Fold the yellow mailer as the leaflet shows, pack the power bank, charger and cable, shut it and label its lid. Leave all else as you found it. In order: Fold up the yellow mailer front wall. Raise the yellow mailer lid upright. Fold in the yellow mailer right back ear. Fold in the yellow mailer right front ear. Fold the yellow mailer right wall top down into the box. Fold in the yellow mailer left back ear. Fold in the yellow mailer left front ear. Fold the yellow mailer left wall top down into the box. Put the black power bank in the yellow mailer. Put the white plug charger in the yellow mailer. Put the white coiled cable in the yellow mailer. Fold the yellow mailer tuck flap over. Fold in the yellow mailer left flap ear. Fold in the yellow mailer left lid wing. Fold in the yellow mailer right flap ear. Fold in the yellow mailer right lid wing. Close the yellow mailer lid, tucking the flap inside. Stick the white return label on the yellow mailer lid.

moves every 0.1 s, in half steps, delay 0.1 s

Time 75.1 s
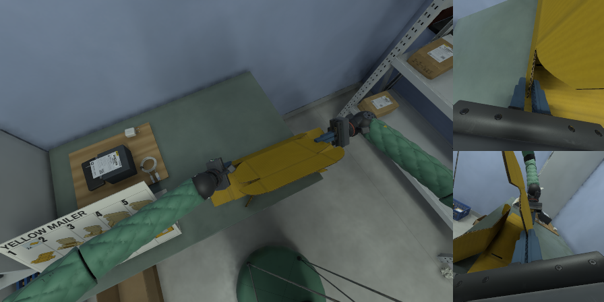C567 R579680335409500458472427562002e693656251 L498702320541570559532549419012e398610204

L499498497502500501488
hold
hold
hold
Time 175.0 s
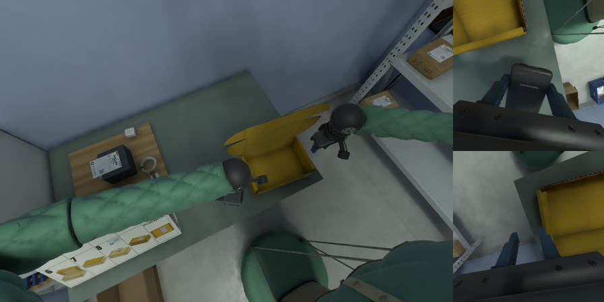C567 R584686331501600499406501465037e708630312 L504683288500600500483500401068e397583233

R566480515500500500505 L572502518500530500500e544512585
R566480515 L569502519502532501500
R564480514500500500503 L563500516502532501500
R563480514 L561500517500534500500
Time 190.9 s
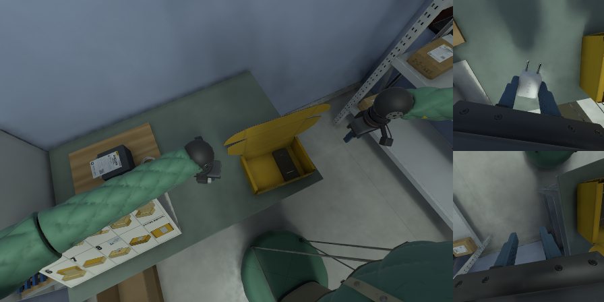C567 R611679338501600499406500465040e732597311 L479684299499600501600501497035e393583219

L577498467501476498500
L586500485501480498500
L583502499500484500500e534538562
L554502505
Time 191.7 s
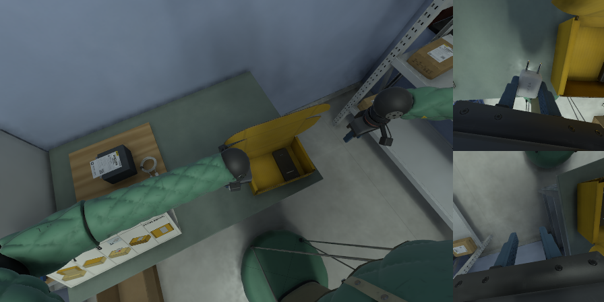C567 R611679338501600499406501465040e732597311 L501685295499600501599501515035e399594230

hold
L538502508500492500500
L573504519500486500500
L589504523500484500500e553544573
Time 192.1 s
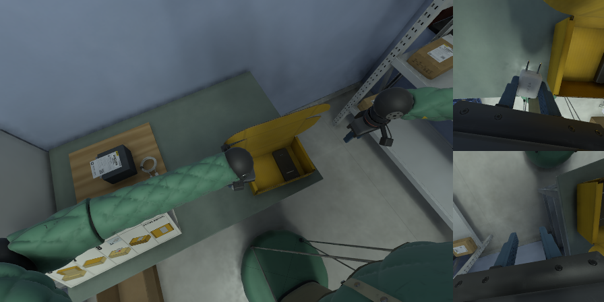C567 R611679338501600499406501466040e732597311 L506685296500600500598500519035e401596232

L587502523501484498500
L582502523503488499500
L576504523502492501500e556536562
L572506521500494500500
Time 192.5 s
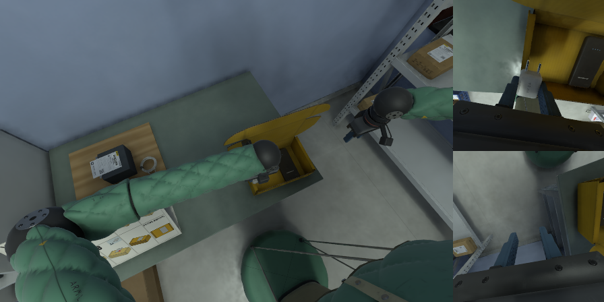C567 R612679338501600499406500465040e732597311 L524687302499600501596500529035e412605246

L569504523501494498500
L561506522501494498500e551524550
L557506520
L546504516500498500500
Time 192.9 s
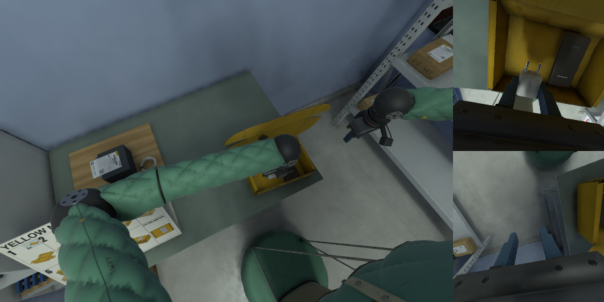C567 R611679338501600499406501465040e732597311 L538688307500600501594500533035e423612257

L531502509500498500500
L516510504
L504522500
L498534499
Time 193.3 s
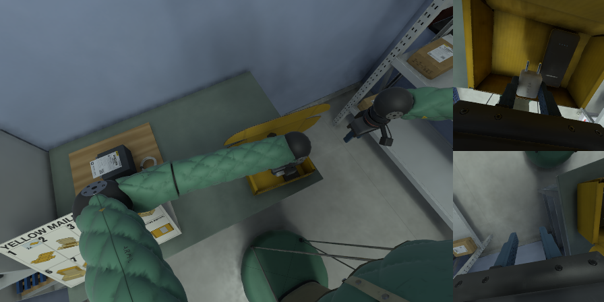C567 R611679338501600499406501465040e732597311 L544691310500600500594500534035e430615262

L498540499
L501546498e513516500
L501548498
L501544498
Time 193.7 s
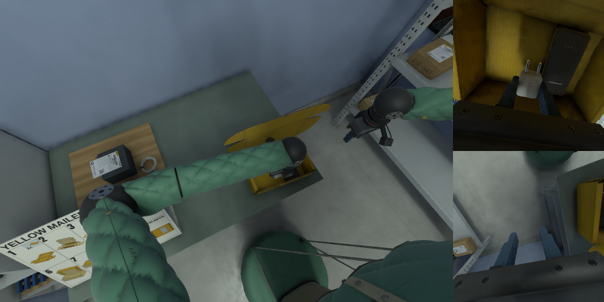C567 R611679338501600499406501465040e732597311 L544700310499600500594500534035e431619261

L501536498
L500526496
L500520496
L499514497
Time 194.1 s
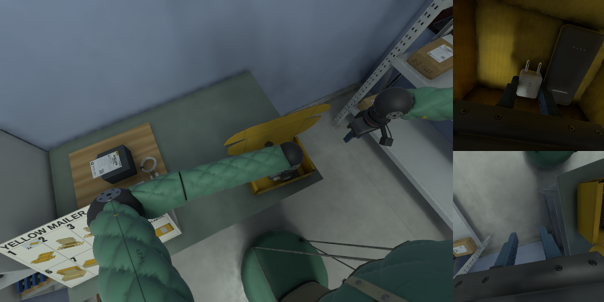C567 R611679338501600499406501465040e732597311 L545708310500600500594500534035e433622260

L498506499
hold
L497498496500500500514
L499498497500500500506
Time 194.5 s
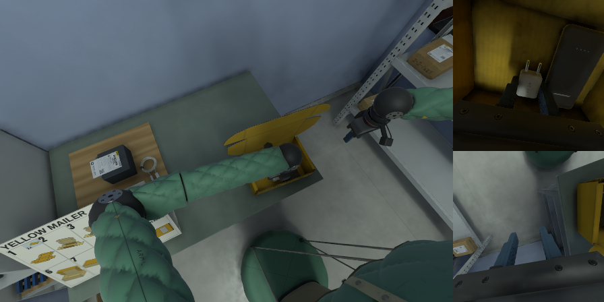C567 R611679338501600499406501465040e732597311 L544710310500600500594500534035e434623259

L499498497
hold
hold
hold
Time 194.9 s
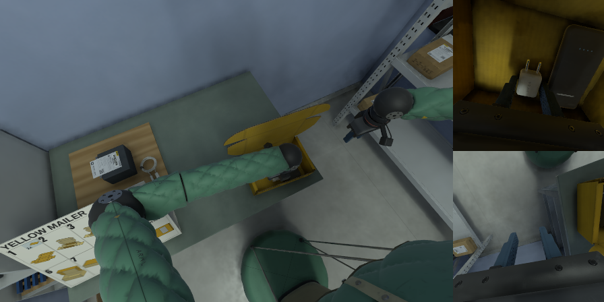C567 R611679338501600499406501465040e732597311 L544710310500600500594500534041e434623259

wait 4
L500486496e500490509
L498472495
L496458496
L492446494
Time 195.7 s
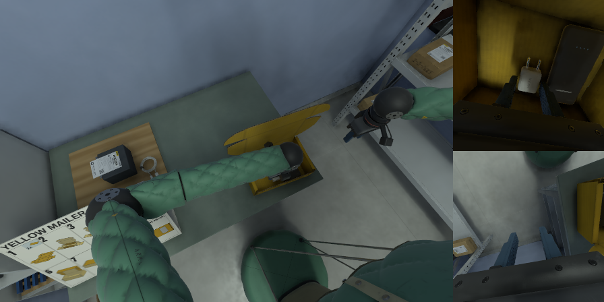C567 R611679338501600499406500465040e732597311 L544706310500600500594500534041e433622260

L488434492e481470506
L480434490500500500503
L460444482500506500500
L439460474500514500496e447456476
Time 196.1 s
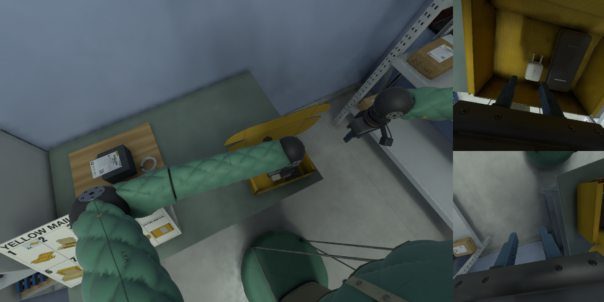C567 R611679338501600499406500465040e732597311 L541693308500600501594500533044e428616260

L423470470500522500500
L418478472500524500491
L413482472500524500500
L408484469499526502500e439444447
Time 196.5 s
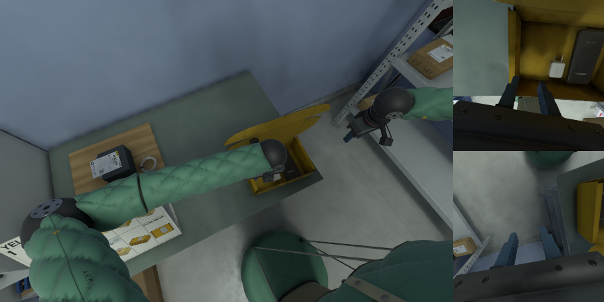C567 R611679338501600499406500465040e732597311 L524688303500600501598500518035e415606251

L409488472500526500500
L409488477500526500496
L408490478500526500500e453446443
L405490479499526502500
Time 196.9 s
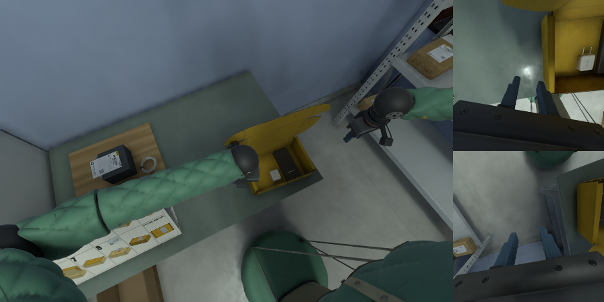C567 R611679338501600499406500465040e732597311 L505685297500600501600500499031e403595237

L408488492499528502500
L412488505500532500500
L417492523500534500500
L420496534500534500500e487458491
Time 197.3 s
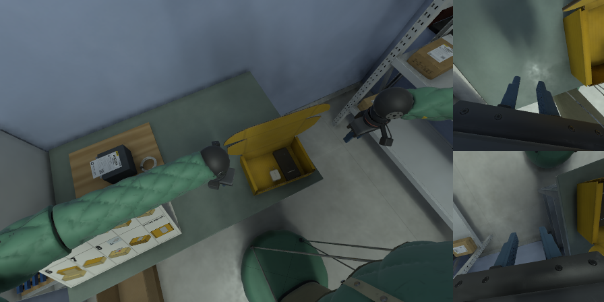C567 R611679338501600499406501465040e732597311 L486683297500600501597500476031e394584225

L419498542500536500500
L419500545500536500500
L422500544500536500500
L423498546501538503500
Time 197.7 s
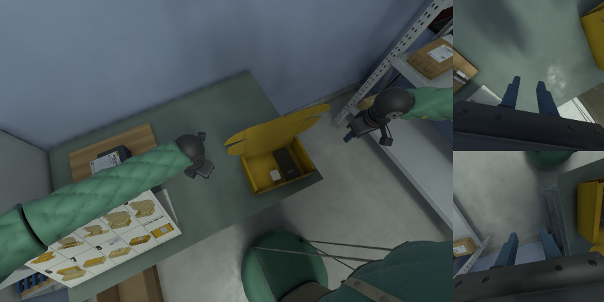C567 R611679338501600499406500465040e732597311 L468684306501600501587500452031e391576222

L426500545501536503500e501478516
L428502545500536500500
L427504544500536500500
L422504539500534500500
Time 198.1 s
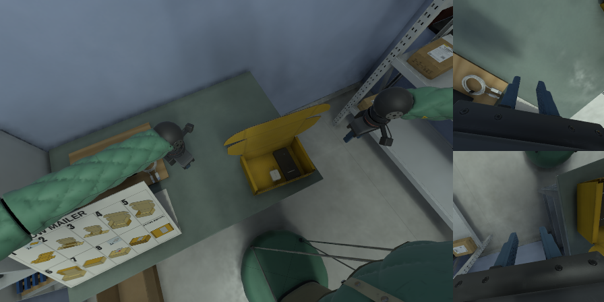C567 R611679338501600499406501465040e732596311 L452685316500600500571500430031e391571223

L416512520502528501500e497492501
L410524502502522501500
L410530488500518500500
L414526488500516500500
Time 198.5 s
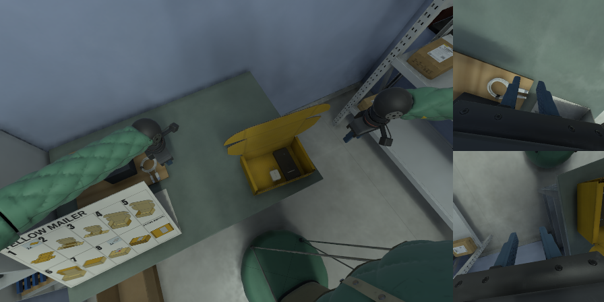C567 R611679338501600499406500465040e732597311 L434689320500600500556500417031e390569221

L416530485502514501500e499506488
L422530485502514501500
L437524488500512500500
L455518491500508500500
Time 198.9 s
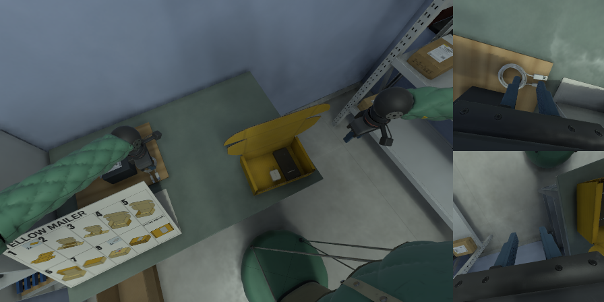C567 R611679338501600499406501465040e732596311 L417695318501600500546500411031e389570216

L475506496
hold
L501496498
hold
hold
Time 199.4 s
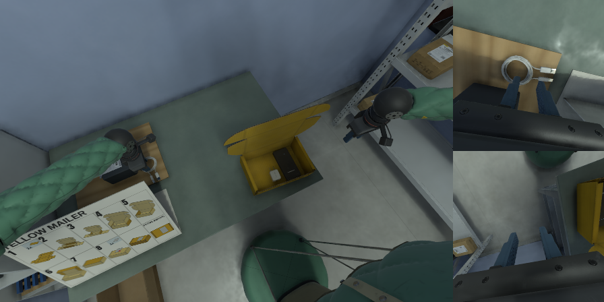C567 R611679338501600499406501465040e732596311 L412697317501600501544500410031e388571214

hold
L500504496500502500503
L500512496500502500495
L500520496
L502526496500498500489
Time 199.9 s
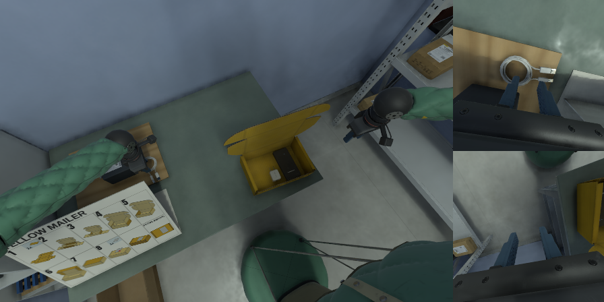C567 R611679338501600499406501465040e732596311 L412699317501600500543500410028e389572215

L502530496
L502528496502500501500
L500528496e509516522
L500528496
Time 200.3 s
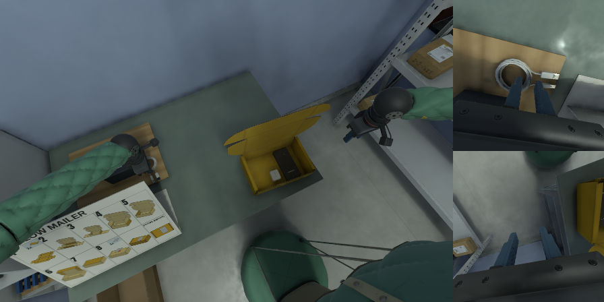C567 R611679338501600499406501465040e732596311 L413706316500600501544500410023e390575216

L501520498
L503516499
L503508499
L501508498500500500486
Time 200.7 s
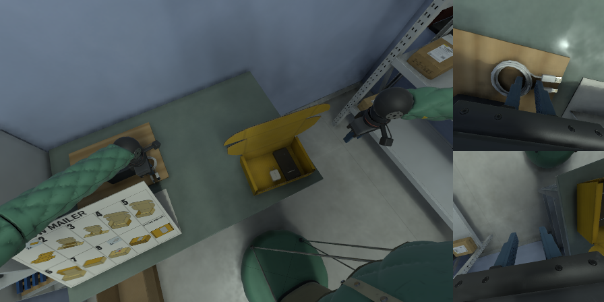C567 R611679338501600499406501465040e732596311 L413709316500600501544500410023e391577218

hold
hold
hold
L499506497502500501494
